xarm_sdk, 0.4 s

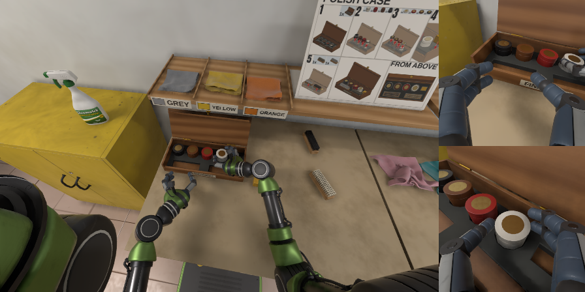R 557 65 856, 74 52 -42, 62 -77 15, 50, tips 0 -34 146, 12 32 147, -12 35 147. L 402 214 890, 92 21 -33, 22 -98 1, 56, tips 0 37 145, 12 -36 147, -12 -36 147. Base. Camera 104 11 1531, 59 9 -80, 14 -99 0
right.set_servo_cartesian([556.6, 64.8, 856.4, 160.0, -63.1, 57.1])
right.set_gripper_position(338)
right.move_thumb(0.0, -34.1, 145.9)
right.move_index(11.5, 31.7, 146.6)
right.move_middle(-11.5, 34.8, 147.4)
left.set_servo_cartesian([402.5, 213.8, 890.1, 178.9, -71.0, 13.7])
left.set_gripper_position(378)
left.move_thumb(0.0, 37.2, 145.4)
left.move_index(11.5, -35.6, 146.6)
left.move_middle(-11.5, -36.3, 146.6)
base.move(0.0, 0.0, 0.0)

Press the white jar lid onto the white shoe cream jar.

right.set_servo_cartesian([556.7, 64.8, 856.4, 160.0, -63.2, 57.1])
right.set_gripper_position(393)
right.move_thumb(0.0, -38.6, 145.9)
right.move_index(11.5, 36.2, 146.7)
right.move_middle(-11.5, 37.8, 147.1)
left.set_gripper_position(375)
left.move_thumb(0.0, 36.6, 145.4)
left.move_index(11.5, -35.5, 146.5)
left.move_middle(-11.5, -36.8, 146.4)
